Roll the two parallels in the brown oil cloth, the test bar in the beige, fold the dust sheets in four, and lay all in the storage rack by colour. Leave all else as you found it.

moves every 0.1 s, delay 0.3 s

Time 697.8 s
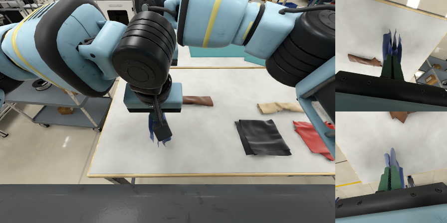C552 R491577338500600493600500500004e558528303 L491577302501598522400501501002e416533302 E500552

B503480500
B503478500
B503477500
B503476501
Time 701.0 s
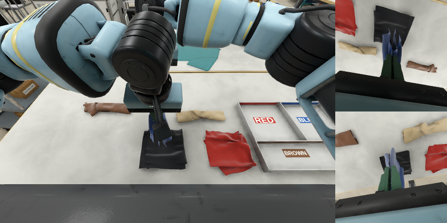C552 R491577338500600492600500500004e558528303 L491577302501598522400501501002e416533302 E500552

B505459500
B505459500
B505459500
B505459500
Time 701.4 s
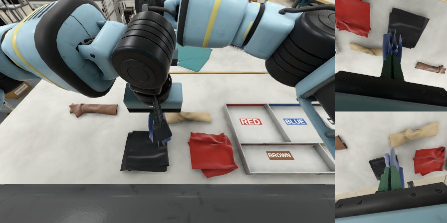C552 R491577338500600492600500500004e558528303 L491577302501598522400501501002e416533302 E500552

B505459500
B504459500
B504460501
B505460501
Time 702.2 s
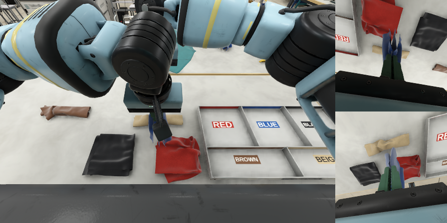C552 R491577338500600493600500500004e558528303 L491577302501598522400501501002e416533302 E500552

B504463500
B504463500
B504464500
B504465500
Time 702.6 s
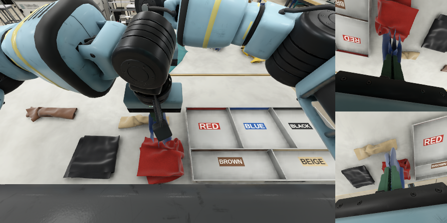C552 R491577338500600492600500500004e558528303 L491577302501598522400500501002e416533302 E500552

B505465500
B504466500
B504467500
B504468501
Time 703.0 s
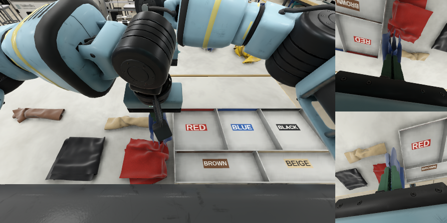C552 R491577338500600493600500500004e558528303 L491577302501598522400501501002e416533302 E500552

B504469501
B503470500
B503471500
B503472500
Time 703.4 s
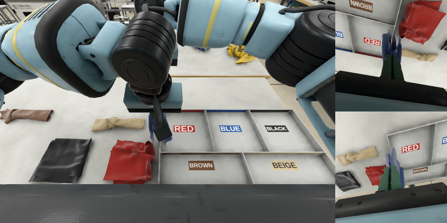C552 R491577338499600492600501500004e558528303 L491577302501598522400500501002e416533302 E500552

B504473500
B503474500
B503475500
B503477500
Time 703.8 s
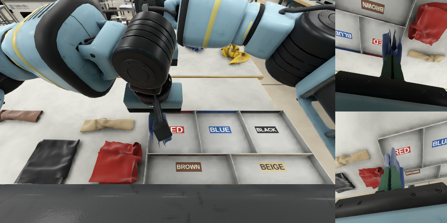C552 R491577338499600493600501500004e558528303 L491577303501598522400500501002e416533302 E500552

B503478500
B502479500
B502480500
B502481500
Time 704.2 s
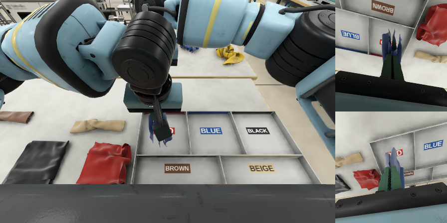C552 R491577338499600492600501500004e558528303 L491577302501598522400500500002e415533302 E500552

B502482500
B502483500
B502485500
B502486500
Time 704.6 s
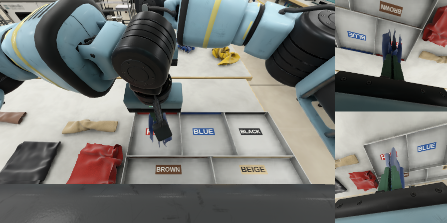C552 R491577338499600492600501500004e558528303 L491577302501598522400500501002e415533302 E500552

B502488500
B501489500
B501490500
B501492500
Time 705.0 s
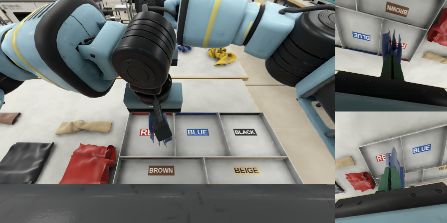C552 R491577338499600492600501500004e558528303 L491577302501598522400500501002e415533302 E500552

B501493500
B501495500
B501496501
hold
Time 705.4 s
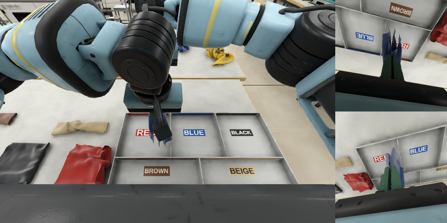C552 R491577338499600492600501500004e558528303 L491577302501598522400500500002e415533302 E500552

B500499500
hold
hold
hold
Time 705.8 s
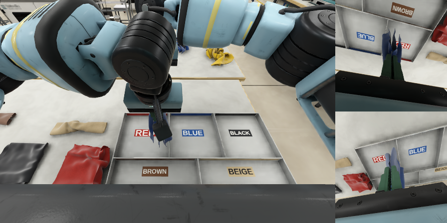C552 R491577338500600492600500500004e558528303 L491577302501598522400500501002e416533302 E500552

hold
hold
R496503500 L495503500
R491506501 L489507499499500500500
R486513501499500500500 L485513499
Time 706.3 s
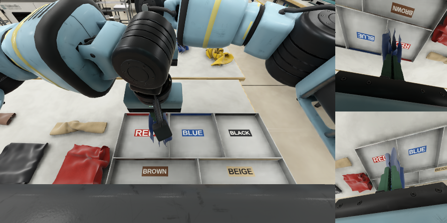C552 R491577338500600492600500500004e558528303 L491577302501598522400501501002e416533302 E500552

R484518501499501500500 L485518500498501500500
R491524501 L492523500
R500525501 L501525499499500500500
R509523500500500500500 L509523499
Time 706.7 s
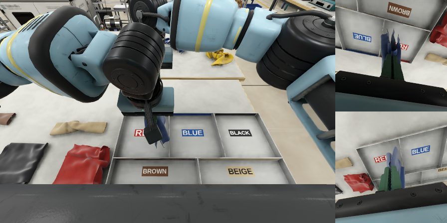C552 R486582338500600491600500500004e553531303 L486582302501598520400501501002e410537301 E500552

R514517499 L514517500
R520510499 L519511500
R527506499 L525507500
R531505500 L528506499
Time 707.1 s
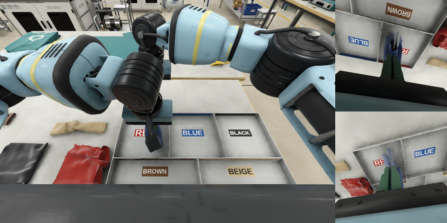C552 R489592338500600491600500499004e556536304 L488591302501598519400500501002e412543302 E500552

R531507500 L529507499
R528508500 L528508501e527501504
R525509499 L526510502
R524510499 L525511501
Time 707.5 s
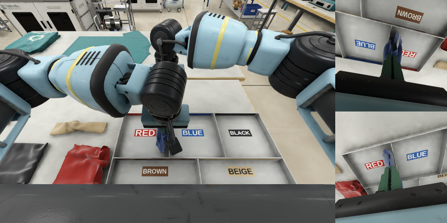C552 R501594338499600492600500499004e568537304 L500595302500598519400500501002e424545304 E500552

R525512500 L525512499
R524513501 L523513500
R523514501 L521514500
R521517500 L521516499
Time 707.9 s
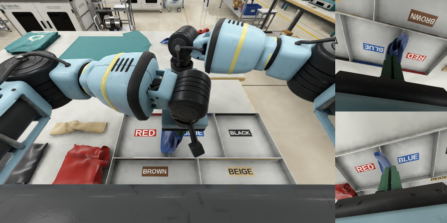C552 R512599337500600491600500499004e578539302 L511599302500598519400500501002e435546305 E500552

R520519499 L521517499
R519520499 L520519499
R519520500 L520520499
R517521500 L519520500500500499500
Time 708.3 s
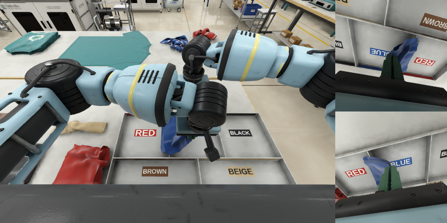C552 R521606337500600491600500499004e586543300 L521606302501598519400500501002e445550304 E500552

R517521501 L518519501500500498500e514508496
R517521500 L518520500500500498500
R518520500 L518521501501500498500
R520521499 L519521500500500498500
